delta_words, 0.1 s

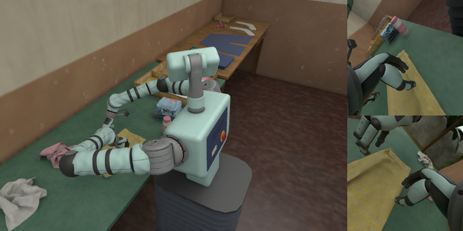R -342 944 1049, 1 100 -1, -51 0 -86, 35, tips 12 15 105, 18 63 105, 4 63 106. L -246 950 944, 0 100 -1, -45 0 -89, 35, tips 13 -15 105, 18 -63 105, 4 -63 105. Base. Camera 1016, 1 60 80, 100 -2 0

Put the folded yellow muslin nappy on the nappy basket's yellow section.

R left 16 down 11 near 10 ccw 1 open 1t500500500i500499500m500500500 L right 10 down 7 away 13 tipaway 0 close 1t500500499i500500500m500499499 B500500500
